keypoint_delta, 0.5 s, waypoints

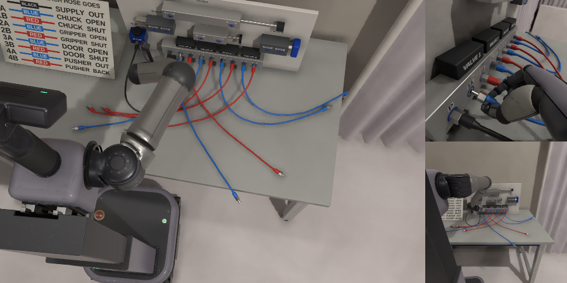R -144 1432 747, 11 75 65, 98 1 -18, 3, tips 13 28 104, 13 51 105, 6 37 56, -9 35 50. Base. Camera 2281, -2 95 30, 100 2 0

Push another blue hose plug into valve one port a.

R499497502505500499496500501t501503499i500496499m500500500r500500500 B500500500
